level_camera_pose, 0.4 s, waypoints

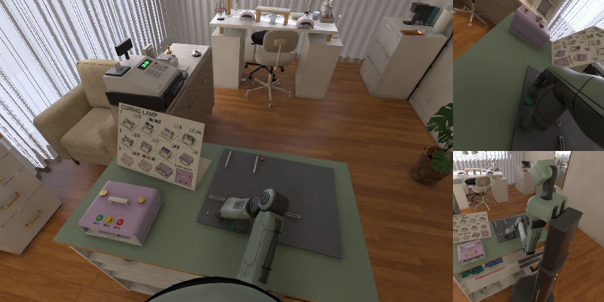R 22 804 380, 0 100 0, -89 0 45, 20, tips 22 29 128, 23 83 131, 8 52 90, -13 48 80. Base. Camera 816, 0 72 70, 100 0 0
R506701345500600500411500545020t500500500i500500500m500500500r500500500 B500500500

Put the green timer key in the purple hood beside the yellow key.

R506703345500600500411500545012t500505500i501492500
